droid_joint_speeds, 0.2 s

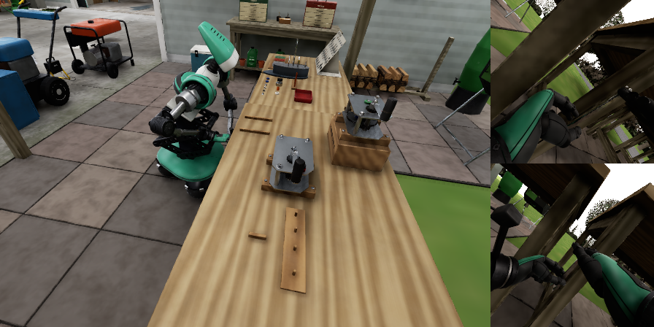R joints -30 68 -23 143 -81 -60 110, 367 -200 522, 59 3 -81, 80 6 59, 28, tips 55 104 74, 26 140 101, 4 154 101, -17 145 97, -40 123 85. L joints 48 15 -87 85 90 44 26, 446 -196 482, 22 -97 0, -97 -22 0, 18, tips 15 -29 124, 23 -61 125, 6 -62 125, -10 -40 64, -21 -40 58. Torso joints 5. Base. Camera 644 -1504 1447, -11 78 -62, 98 18 5

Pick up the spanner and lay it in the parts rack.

[0.00, 0.00, 0.00, 0.00, 0.00, 0.00, 0.00, 0.70, 0.000, 0.000, 0.000, 0.000, 0.000, 0.000, 0.000, 0.000, 0.000, 0.000, 0.000, 0.000, 0.000, 0.000, 0.000, -0.01, 0.01, 0.00, 0.02, 0.00, 0.00, -0.01, 0.81, 0.000, 0.000, 0.000, 0.000, 0.000, 0.000, 0.000, 0.000, 0.000, 0.000, 0.000, 0.005, -0.001, 0.003, 0.006, 0.000, 0.000, 0.000, 0.00]
